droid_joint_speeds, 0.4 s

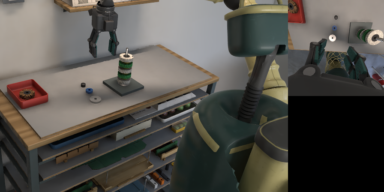R joints 133 8 77 90 -47 -86 76, 603 201 224, 0 -1 -100, 0 -100 1, 64. Torso joints 455. Camera -475 658 756, 73 -45 -52, -46 -88 12

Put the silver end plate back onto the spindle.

[-0.09, -0.07, -0.07, 0.13, -0.09, 0.20, 0.11, 0.43, -0.002]
